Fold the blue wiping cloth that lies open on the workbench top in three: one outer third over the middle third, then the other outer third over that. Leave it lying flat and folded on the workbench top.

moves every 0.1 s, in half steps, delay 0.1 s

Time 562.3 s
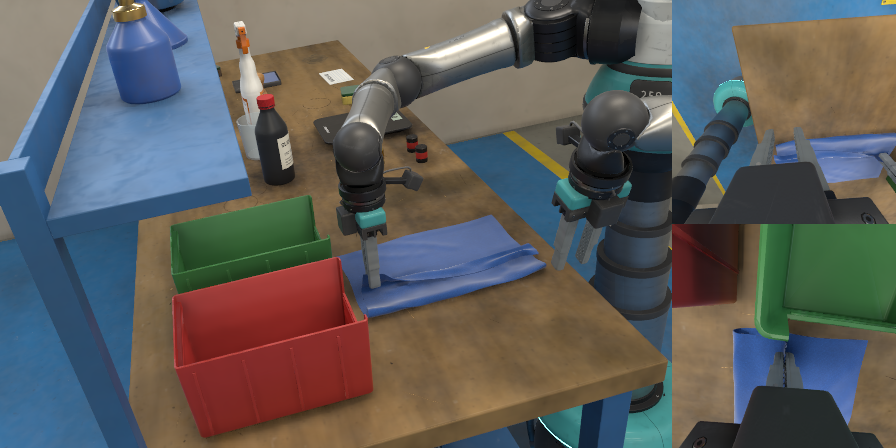C530 R496648461500600499473501596002e515589526 L564630436493597525403500474026e635579423

hold
L498500499
hold
hold
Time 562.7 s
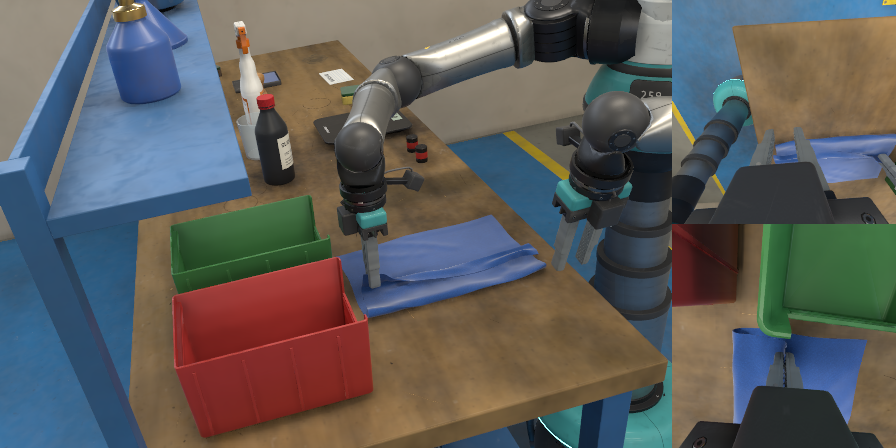C530 R496648461500600500473500596002e515588526 L564630436493597525403500474026e635579423

R498502508500500500536
R498504519
R498504523
R497504521
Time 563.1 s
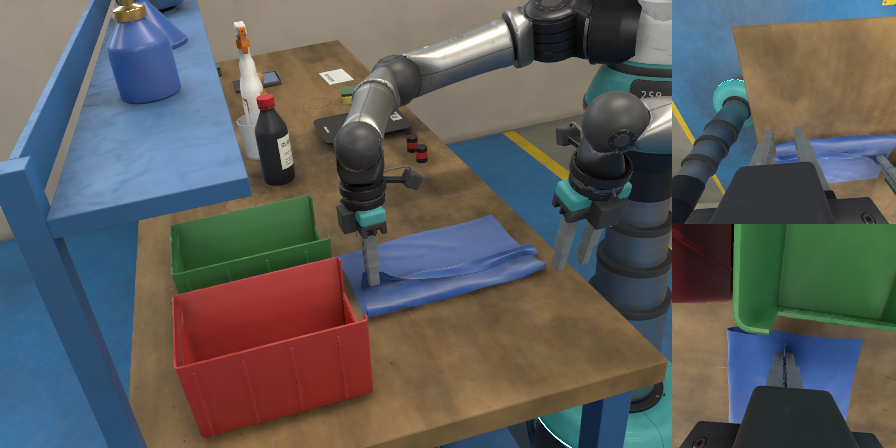C530 R496648463500600500473500596002e515589528 L564630436494597525403500474026e635579423

R499502513
hold
hold
hold
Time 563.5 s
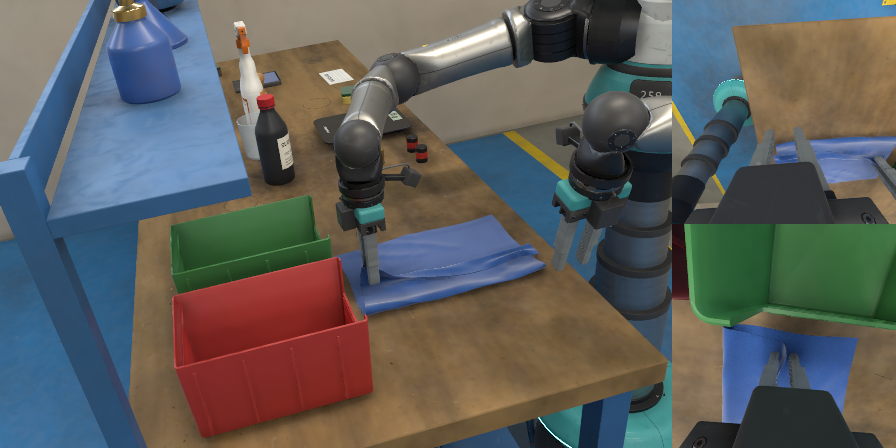C530 R496649466500600500473500596018e514589531 L564630436493597525403500474026e635579423

hold
hold
R500500500
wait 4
R500500496500500500486
R502500492
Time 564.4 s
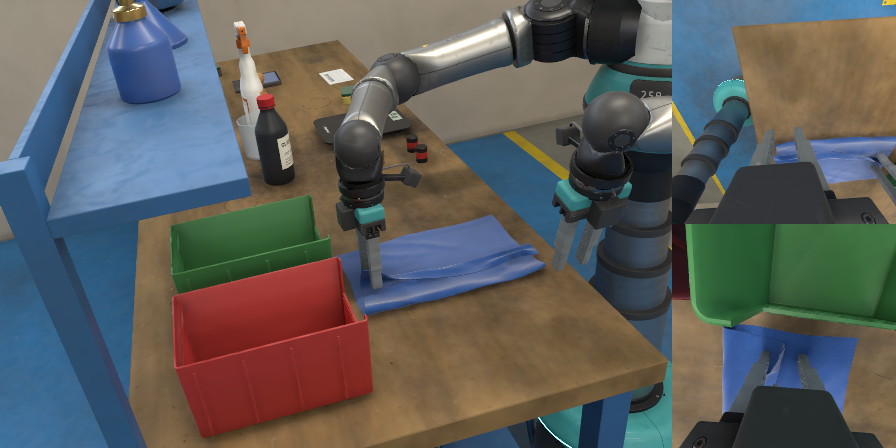C530 R496649466500600500473500596038e514589531 L564630436493597525403500474026e635579423

hold
R501500498
hold
hold
hold
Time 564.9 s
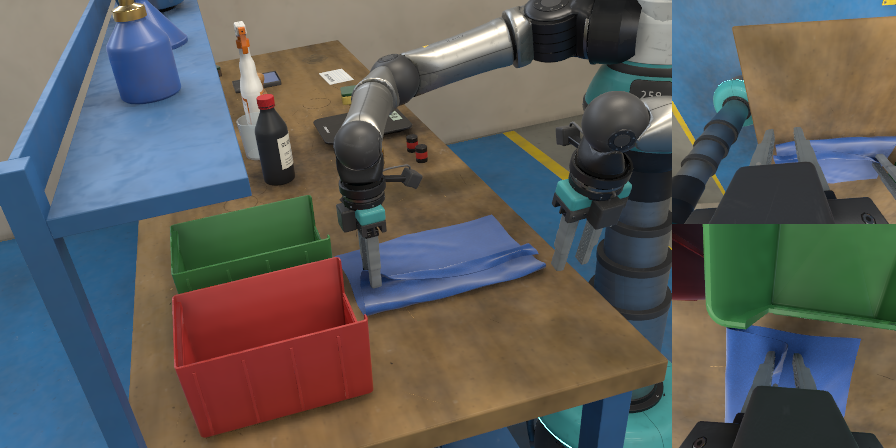C530 R496649465500600500473500596024e515589529 L564630436493597525403500474026e635579423

hold
R502500496500500500488
R503500495
hold
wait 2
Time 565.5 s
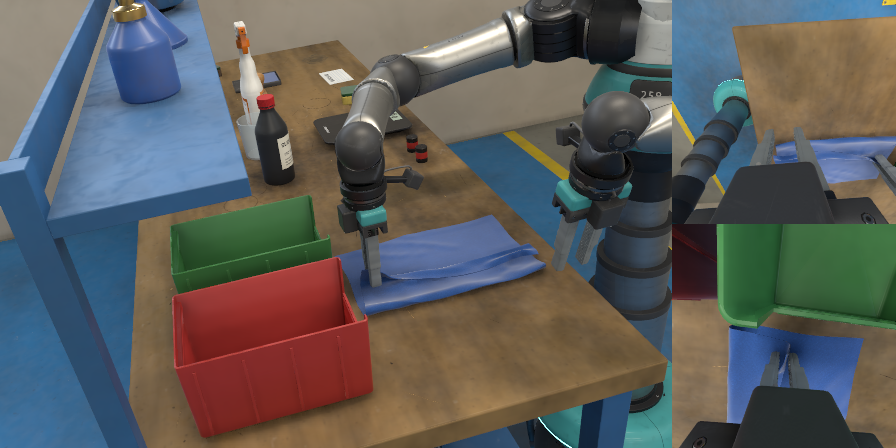C530 R496649464500600500473500596012e515589529 L564630436493597525403500474026e635579423

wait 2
R498500499500500500494
R498500499500500500494
R500500500500500500494
hold
